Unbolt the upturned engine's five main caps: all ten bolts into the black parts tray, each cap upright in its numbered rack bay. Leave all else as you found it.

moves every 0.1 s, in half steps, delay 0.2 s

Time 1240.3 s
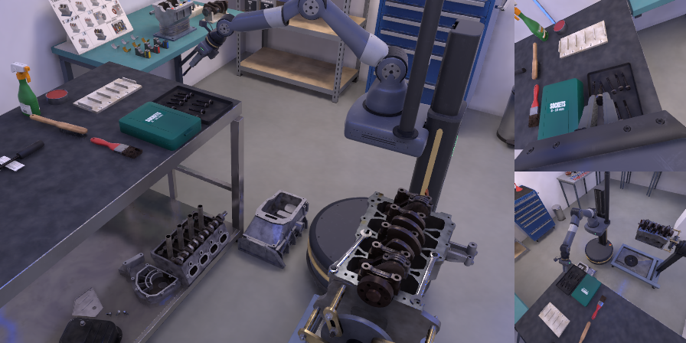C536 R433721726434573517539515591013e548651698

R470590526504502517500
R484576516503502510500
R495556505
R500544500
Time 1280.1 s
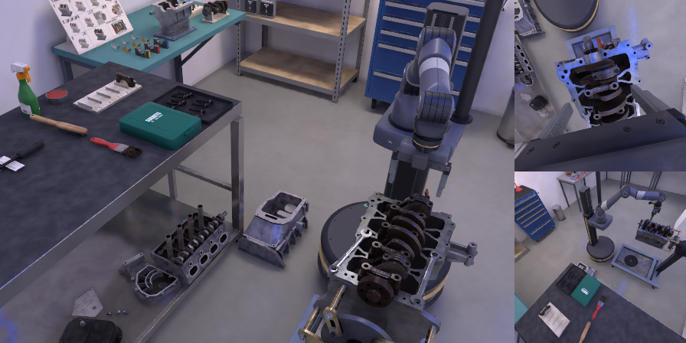C536 R603700501500600500589500454110e625637582

R495542495500502500500
R498530500
R499516504
hold
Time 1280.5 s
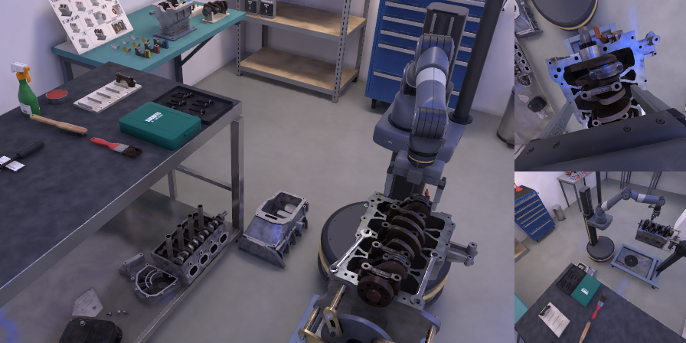C536 R601709499500600500589500454110e624640580

hold
hold
R500504502
R500512502
R502524502
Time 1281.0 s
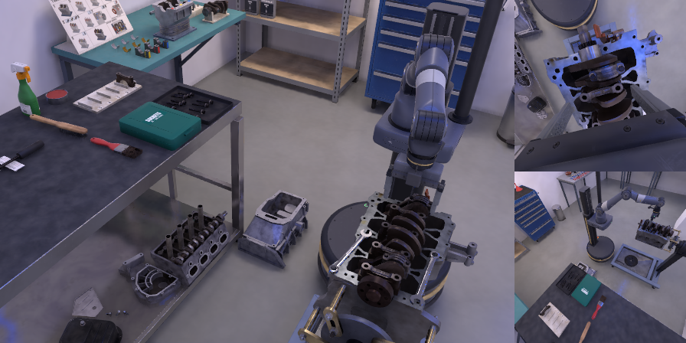C536 R601710499500600500589500454110e624640580

R502532502
R502534502
R500532502
R499526504
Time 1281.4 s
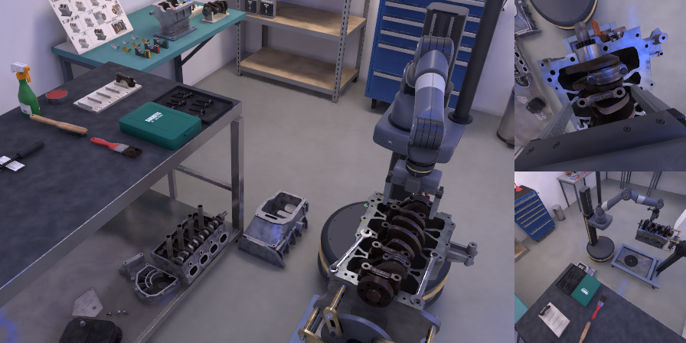C536 R602717499500600500589500454110e624642579

R497518504
hold
R500502502
hold
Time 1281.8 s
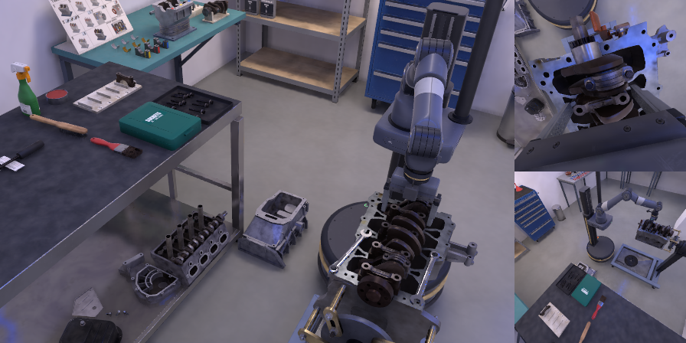C536 R601721500500600500589500454110e624642579

hold
hold
R500498502500500500460
R500498502500500500460
R499498504500500500460
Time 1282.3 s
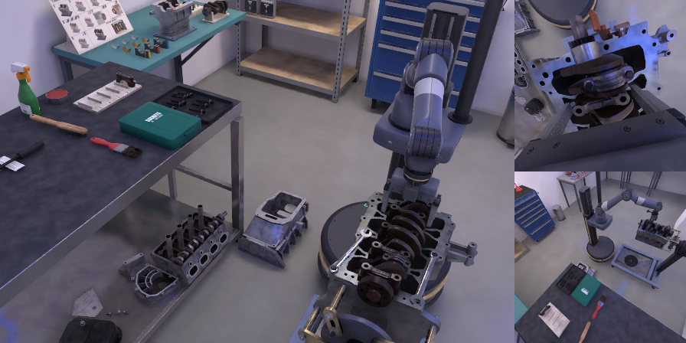C536 R601721499500600500589500454104e624643579

R499498504500500500460
R499498504500500500490
R500498502500500500490
R500498502500500500490
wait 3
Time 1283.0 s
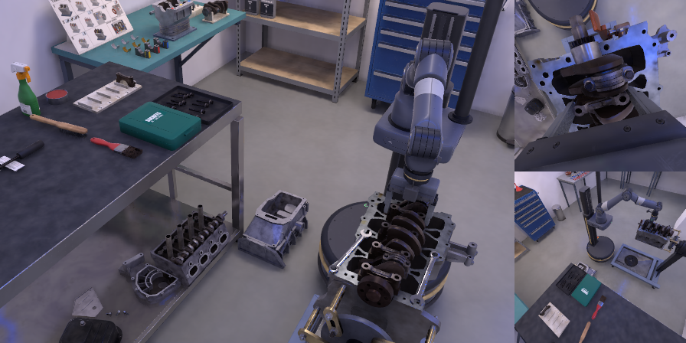C536 R602721499500600501589500454095e624643579

hold
R500496502
R500494502
R500490502
R500486502
R500482502
R499480504
R497476504
R498476502
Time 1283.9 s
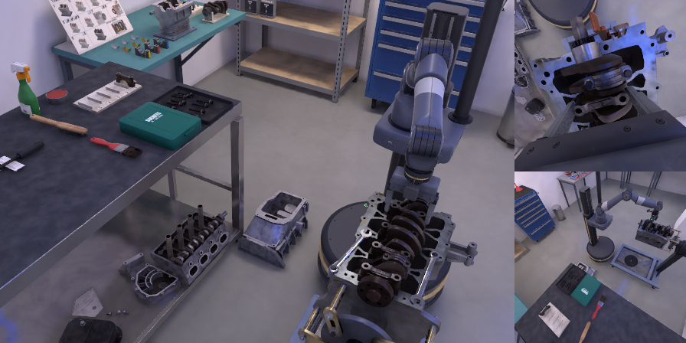C536 R602719499500600501589500454095e624642579

R500482502
hold
hold
hold
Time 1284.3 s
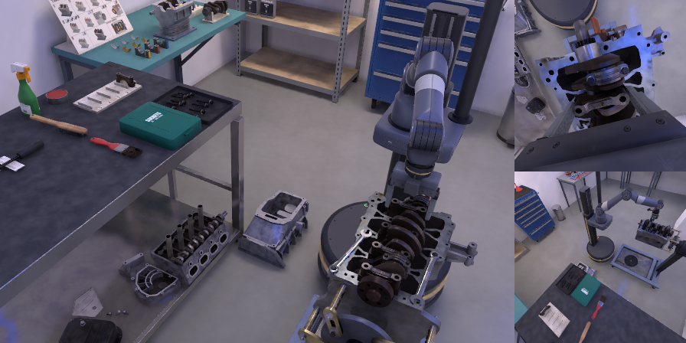C536 R601716499500600500589500454095e624641579

R497490504
R497482504
R500470502
R502464502
R502462502
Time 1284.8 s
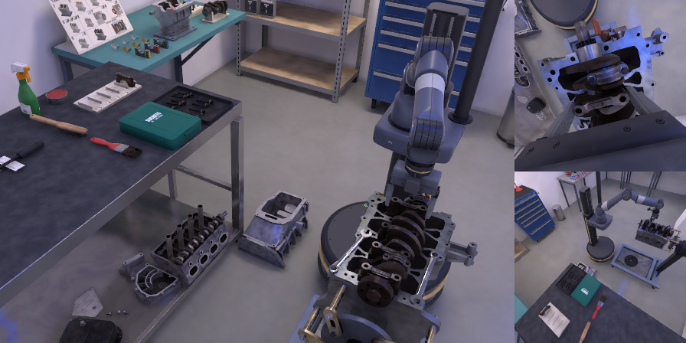C536 R601714499500600501589500454095e624641580

R500464502
R500464502
R500464502
R500462502
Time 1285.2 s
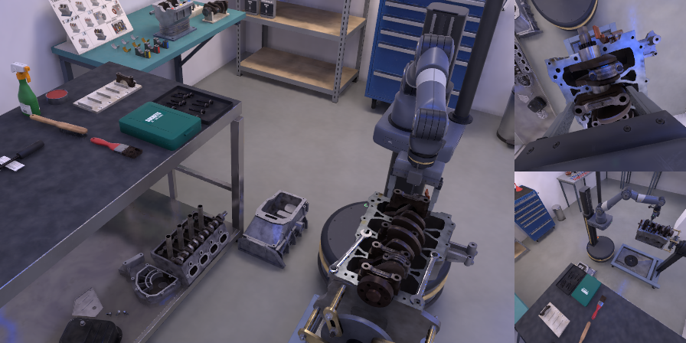C536 R601707499500600500589500454095e624640580

R500462502
R499468504
R501476504
R501486504
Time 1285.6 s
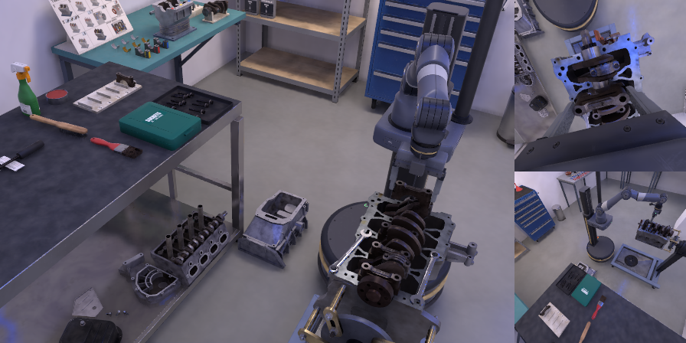C536 R602699499500600500589500454095e624640581

hold
hold
hold
B495498499
B487496498
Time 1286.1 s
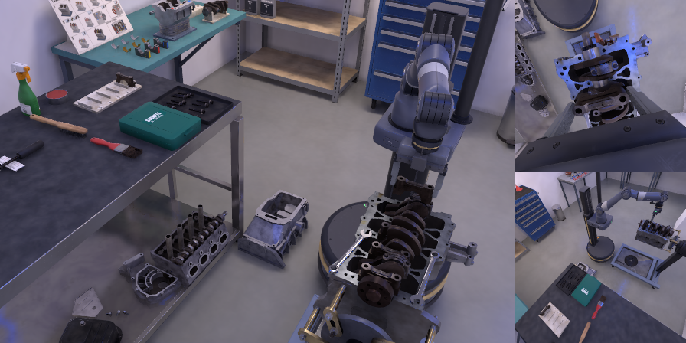C536 R602698499500600501589500454095e625639581

R499494506498500500500 B477492496
B468489495
B459487493
B452484492
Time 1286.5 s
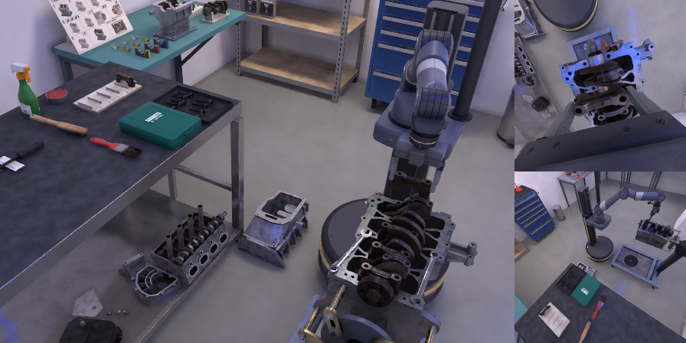C536 R602698509500600500588500453095e626639591

R501494504 B447482491
B441481490
B438480490
B436479490
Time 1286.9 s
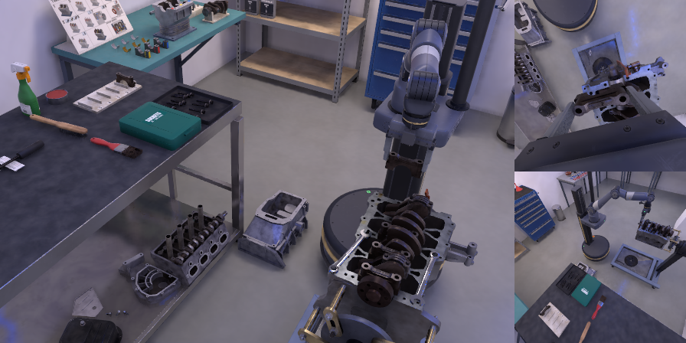C536 R603697534500600500587500450095e629639615

B435479489
B436479489
B439480490
B441481491
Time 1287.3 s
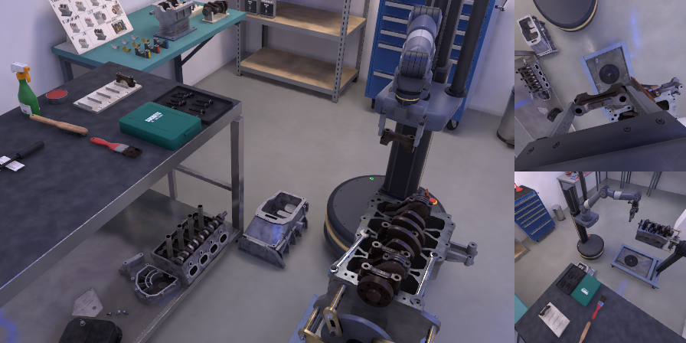C536 R605697564500600500585500448095e634639644

B447483491
B453484492
B461487493
B469490495
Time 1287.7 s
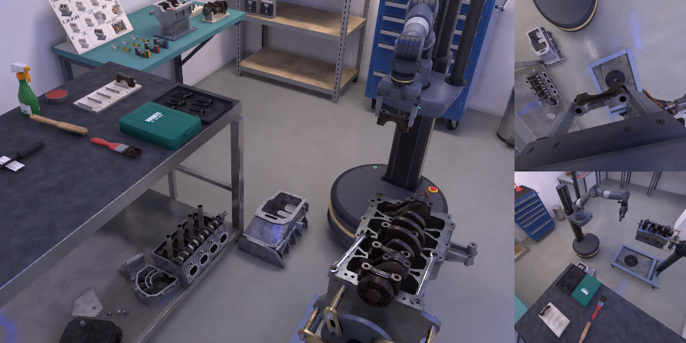C536 R608697592500600500584500445095e638639668

B479493497
B488496498
B495497499
B495491498
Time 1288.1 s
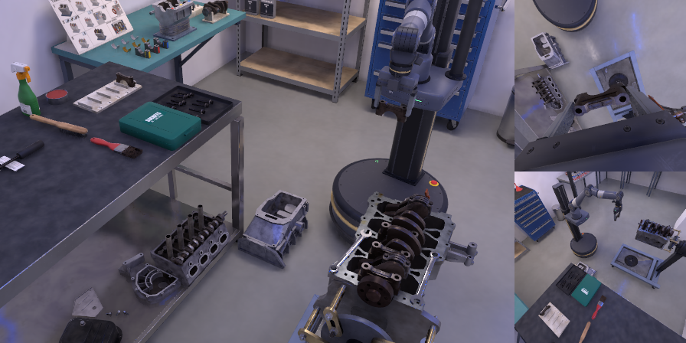C536 R609697601500600500583500444095e641639679

B490482496
B483472494
B478463493
B473456492
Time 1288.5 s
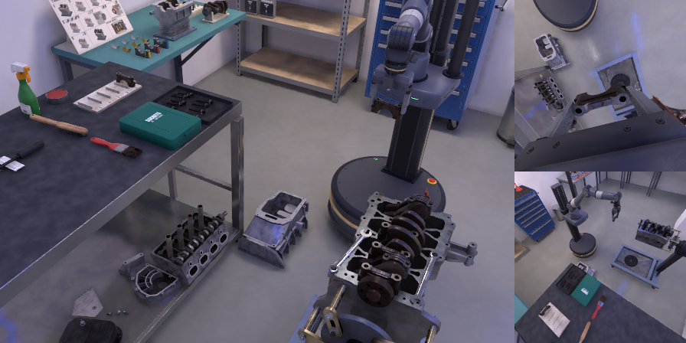C536 R603698611500600500582500443095e637639687

B469450490
B467446489
B466444489
B466443488
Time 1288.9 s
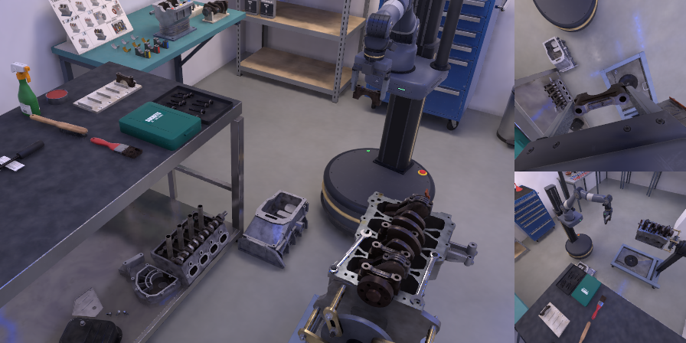C536 R591697634500600500581500441095e626639711

B467446489
B469450490
B473456491
B478464492
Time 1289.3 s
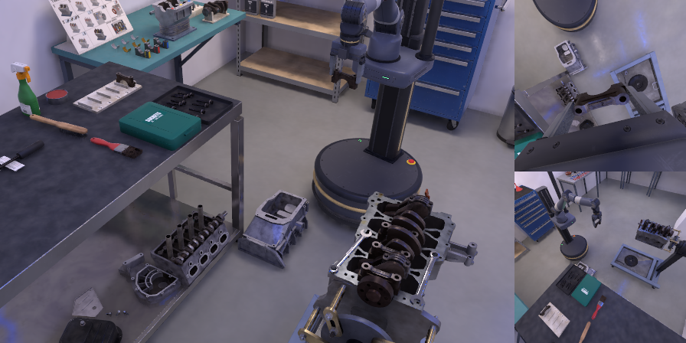C536 R575697665500600500579500438095e614639738

B483471494
B488481496
B495491498
B499494499
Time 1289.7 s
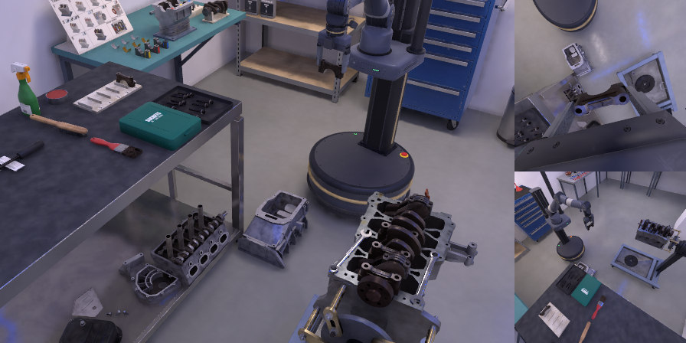C536 R569697678500600500578500437095e608639753

B503489498
B505479497
B507469495
B508461493
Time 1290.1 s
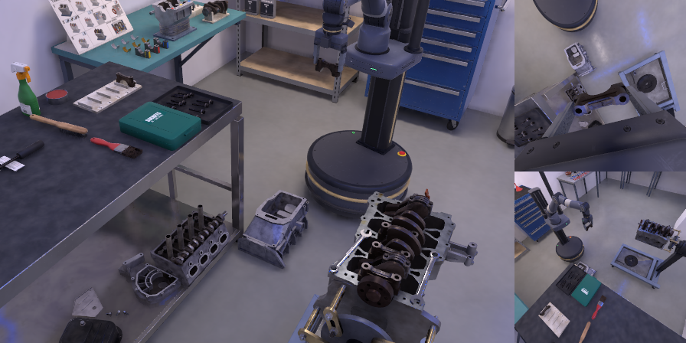C536 R564698681500600500577500437095e603639756

B510454492
B511446491
B512441490
B513437489
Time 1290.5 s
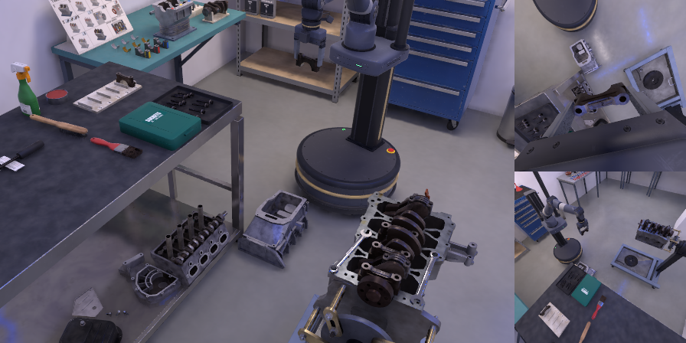C536 R540698695500600500576500435095e584639768

B514434489
B514432489
B514432489
B514435489
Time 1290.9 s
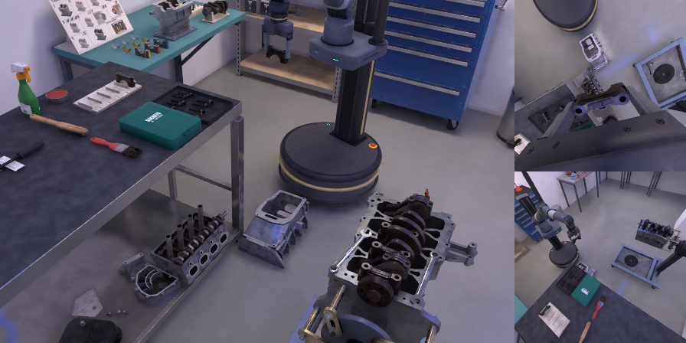C536 R514698711500600500574500432095e557639785

B513437489
B512442490
B511446491
B510453492
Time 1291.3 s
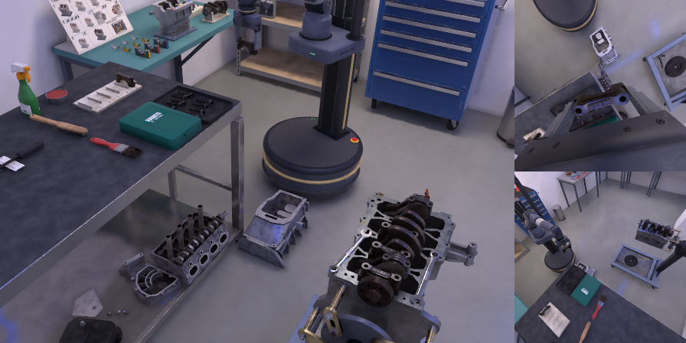C536 R486698730500600500571500430095e532639802

B508461493
B506471495
B505480497
B503489498
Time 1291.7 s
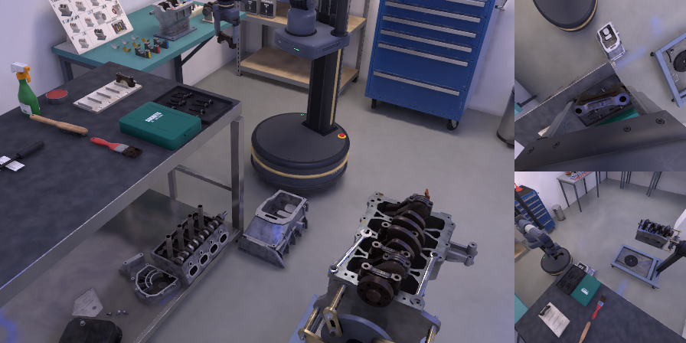C536 R468697743500600500570500429095e516639813

B503494498
B509492497
B519484494
B529474490
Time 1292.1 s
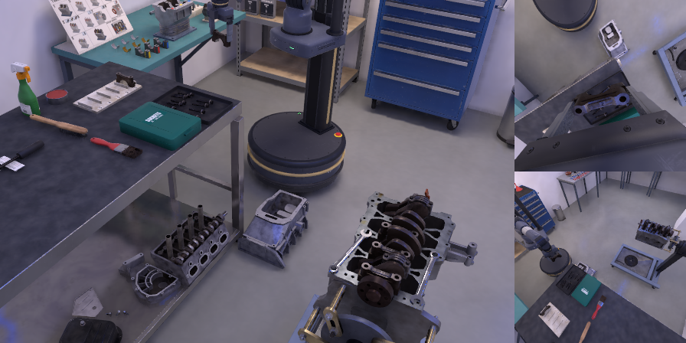C536 R464697745500600500569500428095e511639815

B537466487
B542461485
B544460484
B546459484
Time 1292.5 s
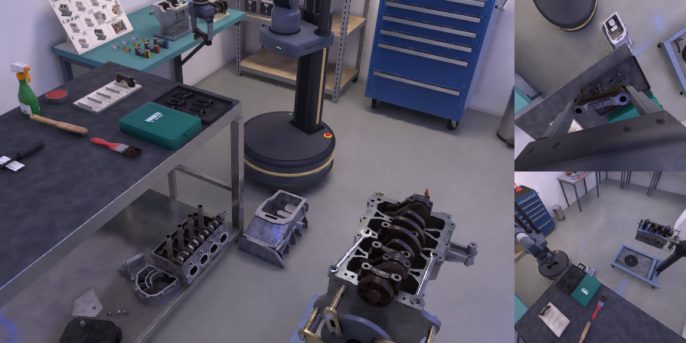C536 R437698749500600500567500425095e488639818

B545459484
B540464486
B533470488
B524478491
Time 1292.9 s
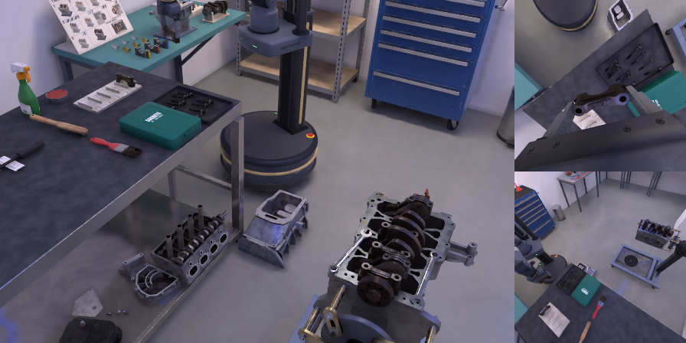C536 R406698756500600500563500423095e459639822

B515486494
B508494497
B512498495
B525497490
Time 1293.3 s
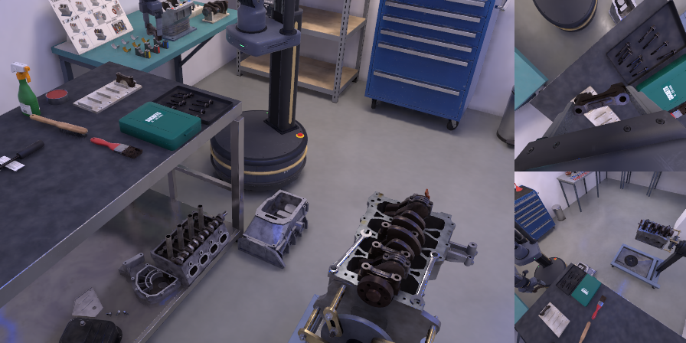C536 R393697759500600500562500421095e448639824

B540494484
B550493480
B554492478
B551492478
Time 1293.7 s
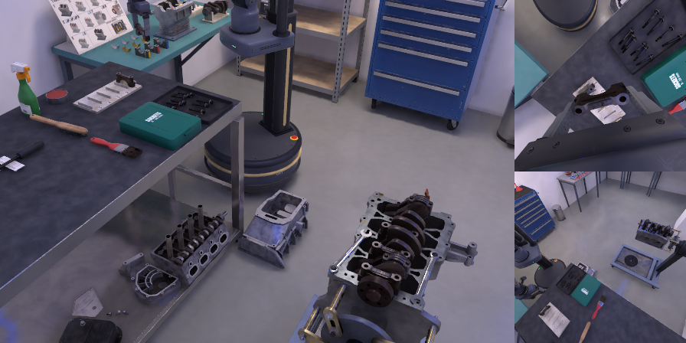C536 R374698757500600500558500419095e431639819

B544493481
B532496486
B516498493
hold
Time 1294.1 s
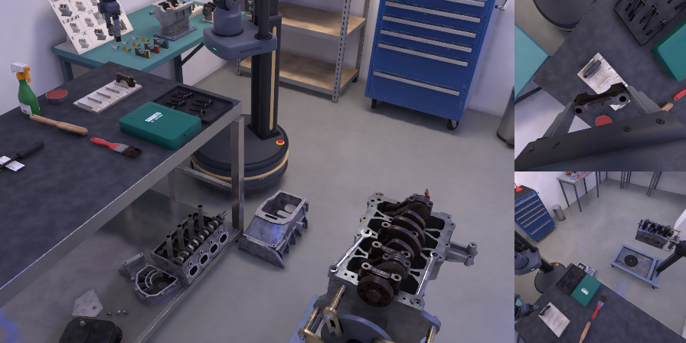C536 R349698756500600500554500416095e411639815

hold
hold
hold
hold
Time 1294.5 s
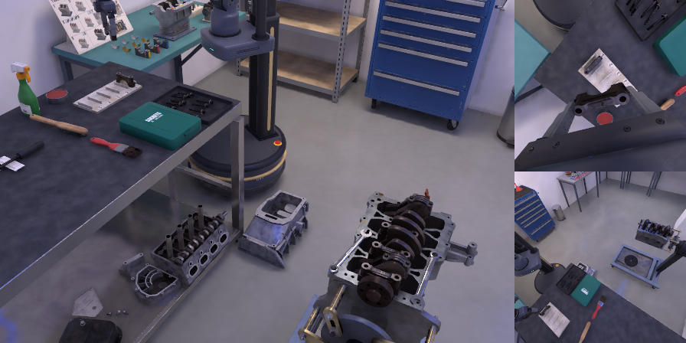C536 R349697756500600500553500415095e410639815

hold
R500508502500492500500
R500526500500484500500
R498550498500474500500
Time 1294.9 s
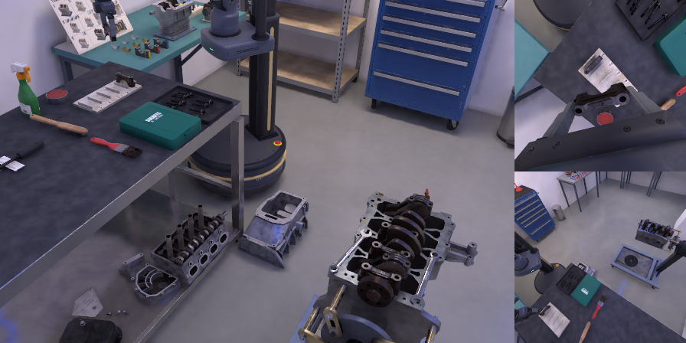C536 R349699756500600500557500418095e409640815

R498566498500468500500
R498580500500468500500
R498582500500470500500
R498582500500472500500
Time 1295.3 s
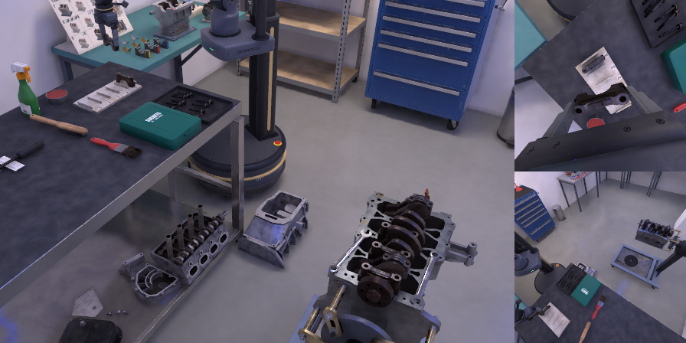C536 R348713755500600500572500430095e408642813

R496582499498474500500
R498580500498478502500
R500576500500484502500
R502562498500490500500
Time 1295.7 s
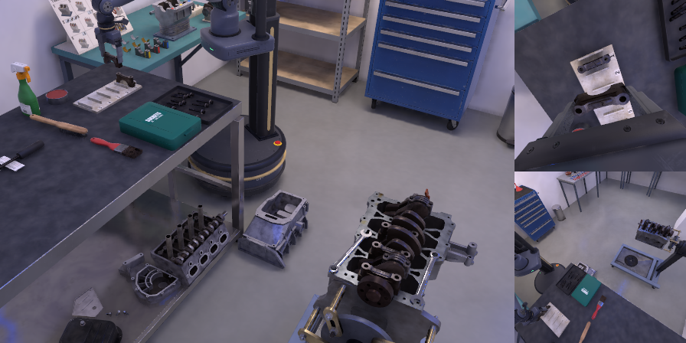C536 R347732754500600500584500446095e405648811

R502544500
R502520502
hold
hold
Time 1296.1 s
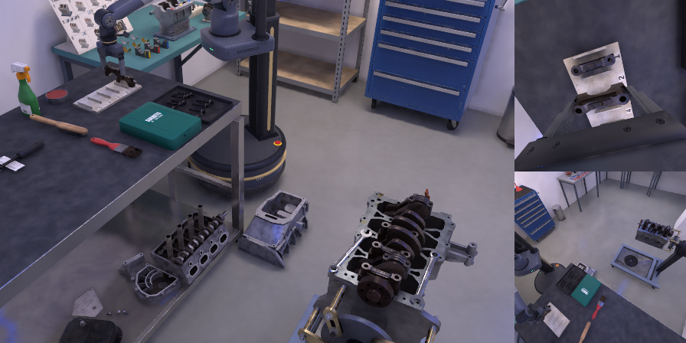C536 R347743754500600500586500449095e404653809

hold
R502508502
R501520504
R501526504
R501524504
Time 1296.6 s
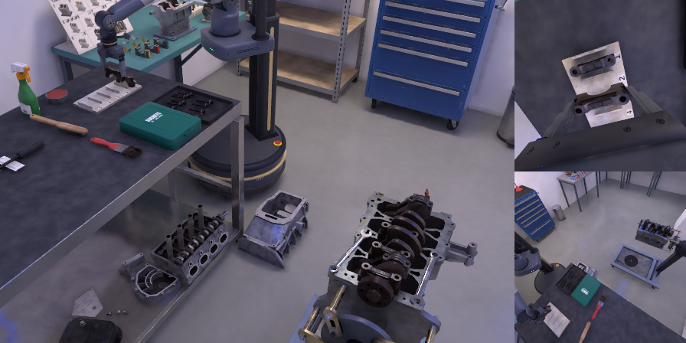C536 R348746754500600500586500449095e403654809

R503524504
R502524502
R502526502
R500524502
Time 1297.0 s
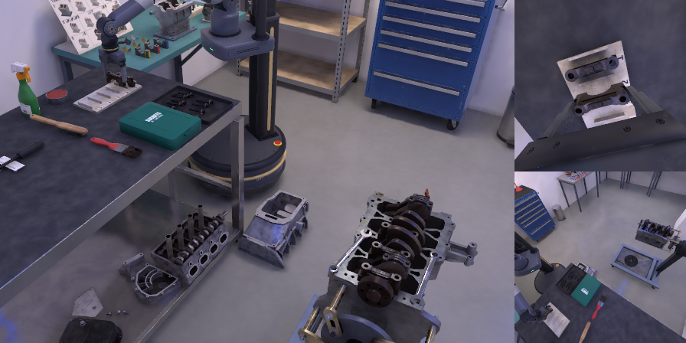C536 R348752754500600500586500449095e402656808

R501514504
R501506504
R502500502
R500500502
